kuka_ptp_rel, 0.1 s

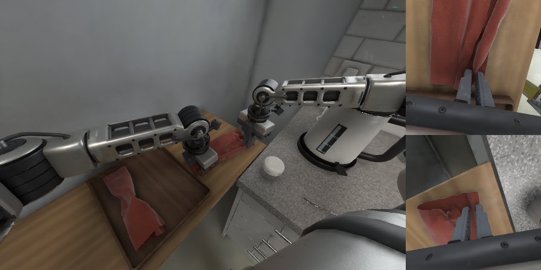R joints 88 69 -105 105 -93 72 -66, 406 -331 19, -1 5 -100, -98 -22 0, 11. L joints 75 -4 -92 83 -107 80 14, 371 -132 17, 3 -12 -99, -96 -27 0, 9. Torso joints 478. Base. Head -22 45. Camera 115 -31 444, 66 -27 -71, -37 -93 0

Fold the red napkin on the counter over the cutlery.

L: GRIP(11.9)
